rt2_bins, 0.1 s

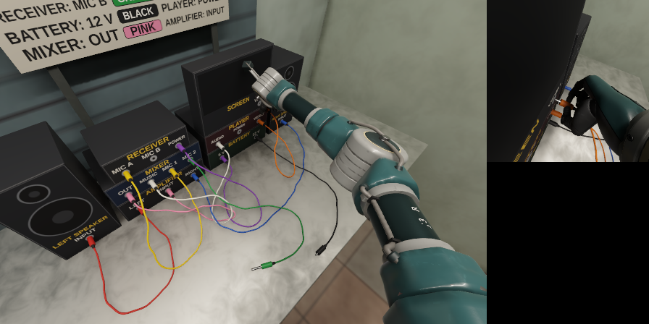R 812 -126 175, 30 25 -92, 65 -76 0, 2, tips 17 34 107, 19 57 109, 7 45 63, -10 43 56, -22 42 50. Base. Camera 133 -8 650, 67 -3 -74, -5 -100 0

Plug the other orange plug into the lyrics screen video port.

0 128 128 128 128 128 128 254 128 129 127 129 126 127 128 128 128 128 128 128 128 128 128 128 128 128
